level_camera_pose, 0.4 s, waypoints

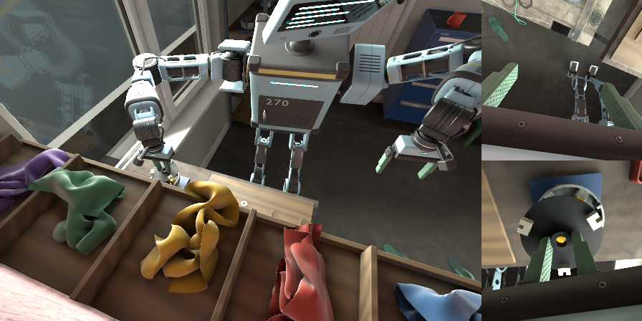R -309 726 574, 1 100 0, -98 1 20, 27. L 477 563 430, 0 100 0, -98 0 18, 110. Base. Camera 1685, -1 76 65, 100 1 0
R423682394501600500402501520027 L619641358500600500402500518110 B500500500

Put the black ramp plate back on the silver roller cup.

R420684394500600500402500520021
